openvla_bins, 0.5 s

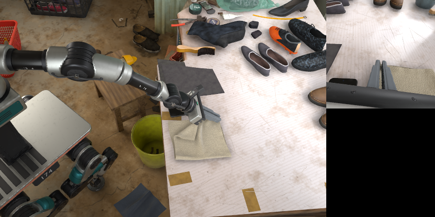R 227 40 1280, 73 32 60, 13 81 -58, 7. Camera 1652, 1 -58 -81

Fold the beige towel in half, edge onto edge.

128 128 128 128 128 128 31
